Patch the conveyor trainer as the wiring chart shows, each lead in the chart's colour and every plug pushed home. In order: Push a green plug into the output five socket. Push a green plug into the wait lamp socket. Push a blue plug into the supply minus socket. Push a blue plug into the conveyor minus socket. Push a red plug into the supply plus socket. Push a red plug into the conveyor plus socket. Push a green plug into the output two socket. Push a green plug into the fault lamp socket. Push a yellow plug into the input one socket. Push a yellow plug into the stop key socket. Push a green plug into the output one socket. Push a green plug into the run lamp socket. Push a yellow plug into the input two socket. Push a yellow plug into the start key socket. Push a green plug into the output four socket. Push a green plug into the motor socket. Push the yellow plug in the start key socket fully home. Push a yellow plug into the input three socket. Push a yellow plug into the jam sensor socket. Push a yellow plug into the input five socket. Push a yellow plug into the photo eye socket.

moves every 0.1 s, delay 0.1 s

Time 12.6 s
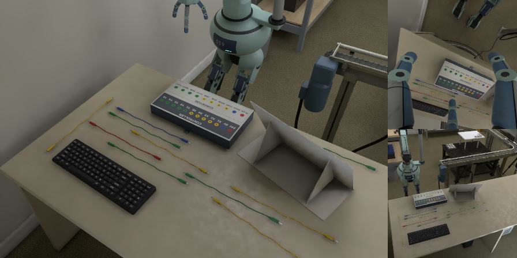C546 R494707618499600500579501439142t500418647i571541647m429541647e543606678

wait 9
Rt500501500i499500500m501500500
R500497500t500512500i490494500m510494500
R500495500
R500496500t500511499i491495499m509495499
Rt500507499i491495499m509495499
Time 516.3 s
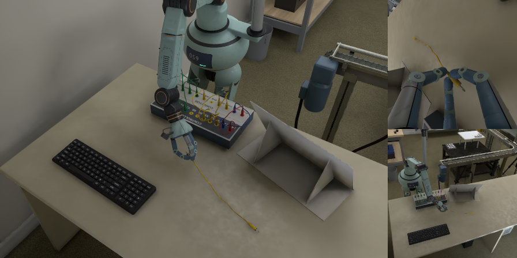C546 R493774479534571439465570562011t500479647i509498640m490497641e487655558

R470499549500498500500
R471502548500498499500
R473507545501498500500
R481517531501498500500
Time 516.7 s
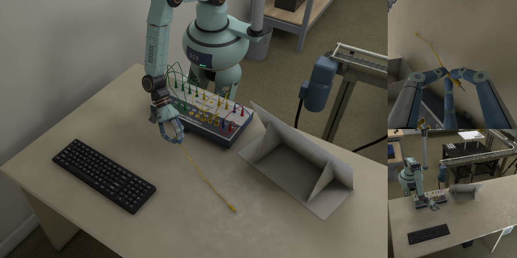C546 R481773500536571440463570561011t500479647i509498640m490497641e475649566

R489526518
R496526507
R499519502
R500510501
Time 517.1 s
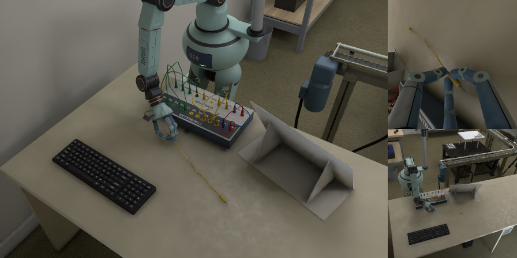C546 R475782509537571441462570561011t500479647i509498640m490497641e468656568

hold
hold
hold
Ri492499496m509499496
Ri499500500m501500500
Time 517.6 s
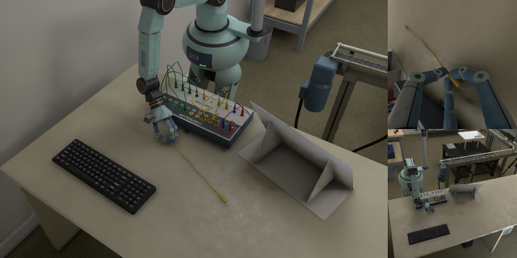C546 R475785510537572441462570561011t500479647i509498640m490497641e467658568

Rt500498500i502501500m498501500
Rt500495500i503502500m497503500
Rt500494500i507507502m492508501
Ri510511505m490512504
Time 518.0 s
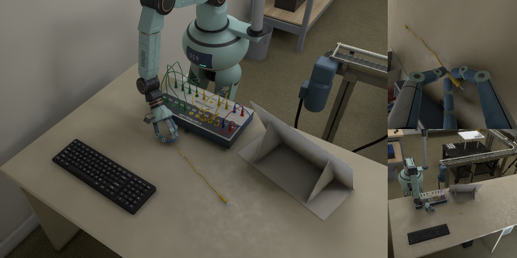C546 R475785510537572441462570561015t500478647i511499640m487497642e467658568

Ri509511505m492512504
Ri506508504m495509503
Ri504506503
Ri504506503m497506502
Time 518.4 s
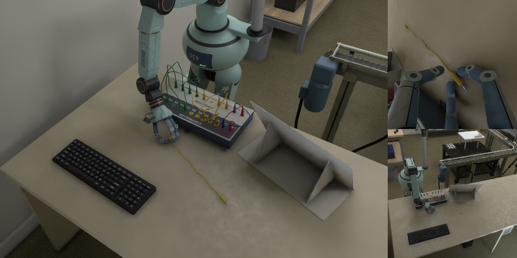C546 R475785510537572441462570561030t500473647i519508644m479508645e467658568

R500502500i505507503m497507503
Ri506508503m496508503
Ri506509503m496509503
Ri507509503
R500503500i507510504m495510503
R500502500i508510504
R500498501i508511504m494511503
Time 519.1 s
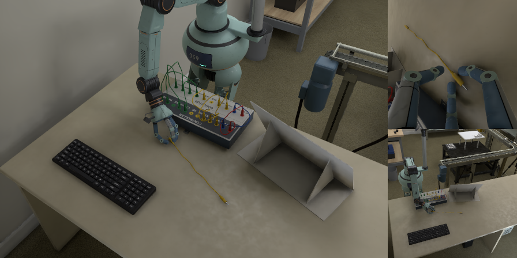C546 R475784509537571441462570561032t500473647i520510645m479510646e467658568

R499492503i508511503
R496484505i507509502m494509502
R495474507m498502500
R498470504i497496499m502495499
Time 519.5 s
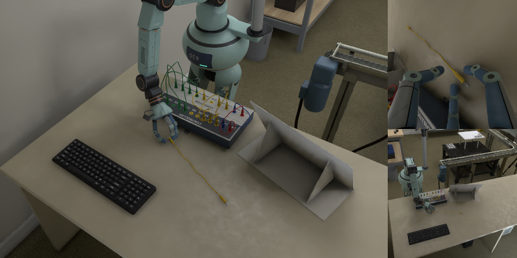C546 R474780511537572441462570561046t500473647i527520649m474520648e467654569

R504472495i495493498m504493498
R512475482i495493498
R521476469499499499500m502497499
R527481460499498499500
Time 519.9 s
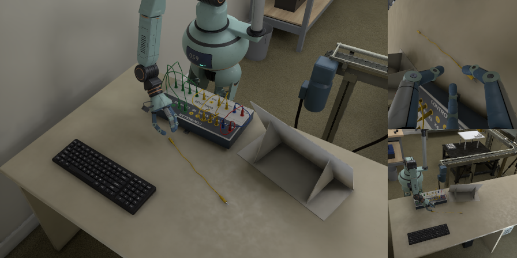C546 R477767506537571441462570561039t500473647i524514647m477514647e474642571

R530490456499498499500
R532497453
R532502454498499500500
R532503454498498499500
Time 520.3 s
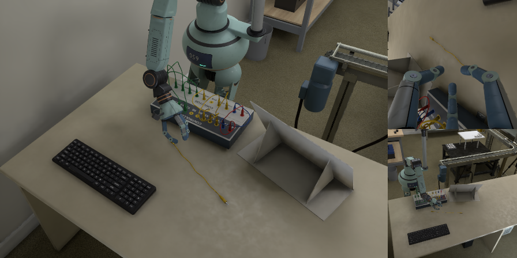C546 R490763487539570441462571559038t500473647i523514647m477514647e485645563

R531504454
R531504453498499499500
R532504453498499499500
R531506455498499500500
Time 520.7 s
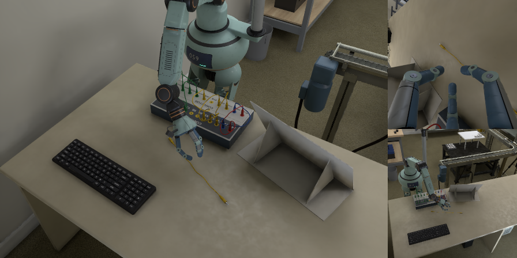C546 R503764469542569441461573557038t500473647i523514647m477514647e492653557

R531509455498499500500
R526515461498499499500
R517522474
R509525486
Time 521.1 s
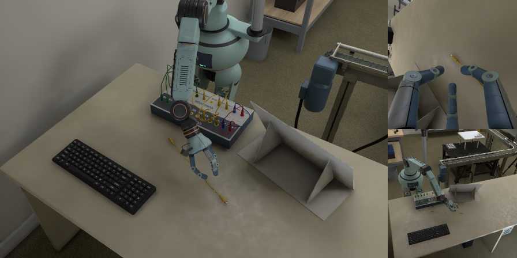C546 R516768450544567440461574555038t500473647i523514647m477514647e500667551

R503522494
R500515499
hold
hold
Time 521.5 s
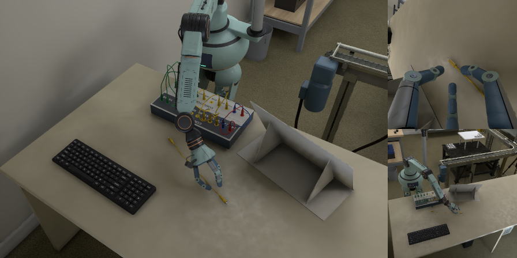C546 R518776447544567440461574554038t500473647i523514647m477514647e502678549

R500500500
hold
R502502498t500506500i491494500m509494500
R504505495
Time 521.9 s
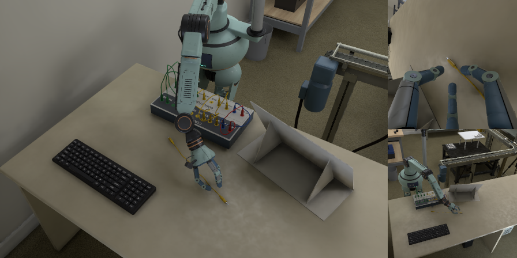C546 R518777446544567440461574554035t500474647i522513647m478513647e502679549

R506508492t500506500i495497500m505497500
R509511489t500506500i496498500m504498500
R509511488t500503499i495498498m504498498
R508511489t500511495i485492492m515492492
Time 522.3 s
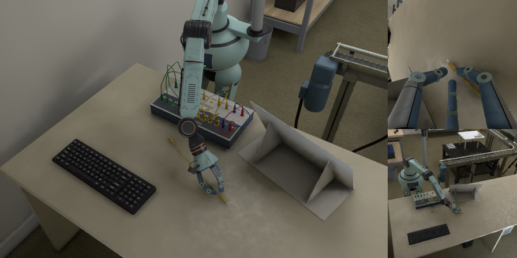C546 R522781442544567440461574554019t500482647i515508647m485508647e504687548

R506510492t500505498i494497497m506497497
R503510497t500500501i503502502m497502502
R501510499i507504504m493504504
R500513500i509508506
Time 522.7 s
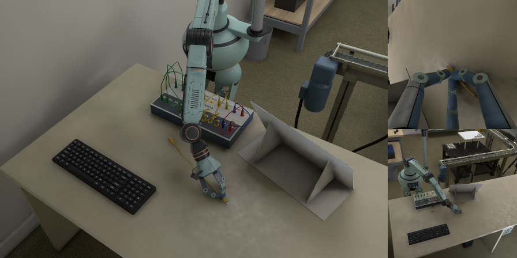C546 R523784440544567439461575554008t500485646i507500641m488507646e505694548

R501515500i510510507
R501515500i505507504m497506503
R502514500i507509505m496507504
R502513500i509511506m496511505
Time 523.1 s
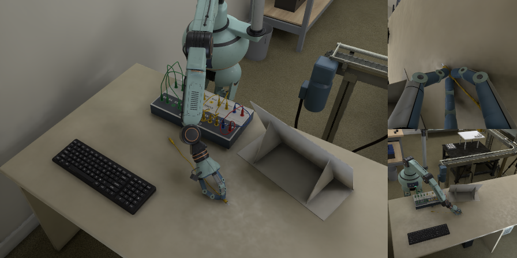C546 R522786440544566439461575554009t500484647i510499643m488499643e505697549

Ri510513506m495514505
Ri512514507m495516506
Ri513516507m494517506
Ri482496488m520497488
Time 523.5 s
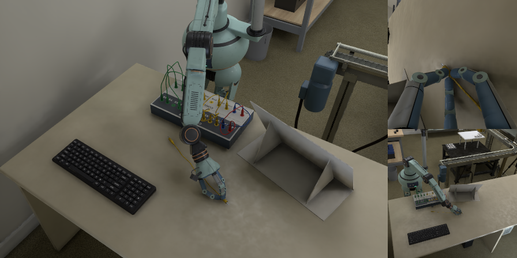C546 R522786440544566439461575553009t500484647i510499643m488499643e505697549

Ri481496488
Ri481496488
hold
hold
hold
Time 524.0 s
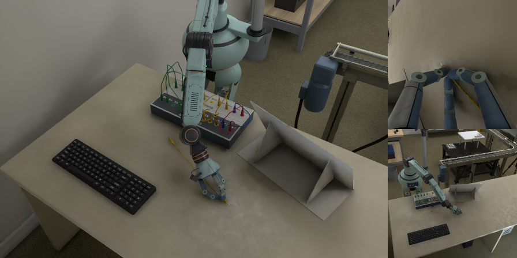C546 R522787440544566439461575554009t500481647i507496640m491496641e505698549

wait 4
R501500504
R499489509502500501500
R495469516505500504500
R492452524509499507500
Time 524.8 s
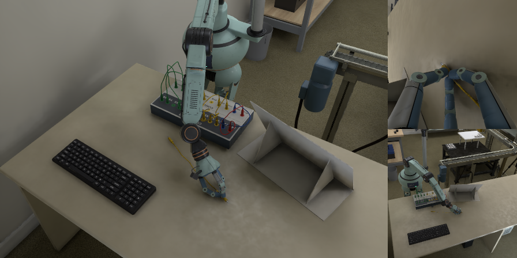C546 R522784442543568441460573555007t500482647i507497641m492497641e505692548

R490453532513499509500
R489461536515499510500
R489469537516499511500
R488475536516499511500
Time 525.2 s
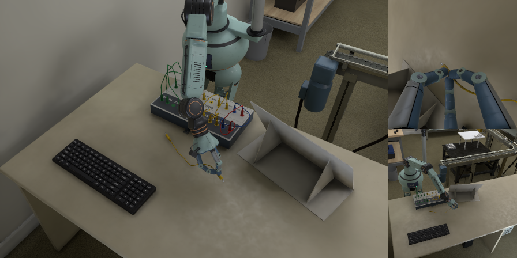C546 R517766456533582454451557566007t500482647i507497641m492497641e505662551

R487479537517499512500t500501500
R487480539518499513500
R486479543520499514500
R485478548522499516500
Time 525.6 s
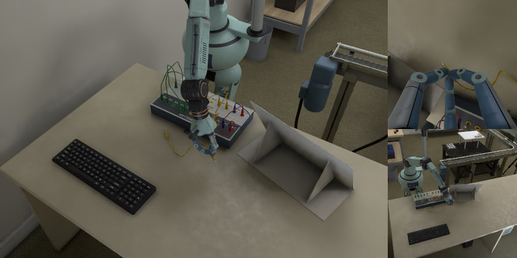C546 R511756476516596479442527577007t500482647i507497641m492497641e508643557

R483478551524499518500
R483479552525499518500
R485482553524499518500
R486485556524499519500
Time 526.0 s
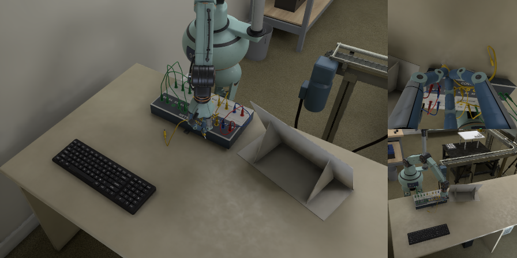C546 R504748496494600508440491579007t500482647i507497641m492497641e511637561

R488490559523499518500
R490497559521500516500
R492506559519500515500
R494515555517499513500
